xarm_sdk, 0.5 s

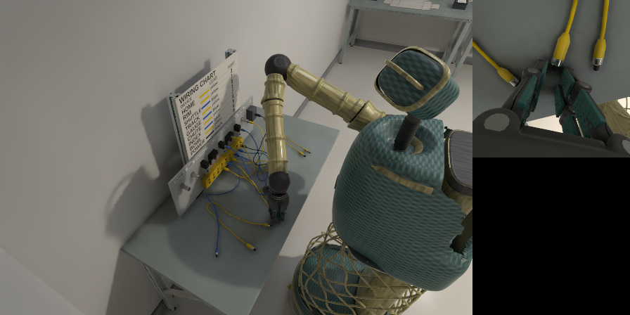R 397 111 19, -3 2 -100, -64 -77 0, 23. Base. Camera 192 824 1109, 35 -63 -70, -90 -44 -5
arm.set_servo_cartesian([396.8, 111.4, 19.2, 179.8, 2.1, -39.9])
arm.set_gripper_position(173)
base.move(0.0, 0.0, 0.0)

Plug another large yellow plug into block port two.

arm.set_servo_cartesian([419.3, 92.4, 18.1, 179.8, 2.2, -39.5])
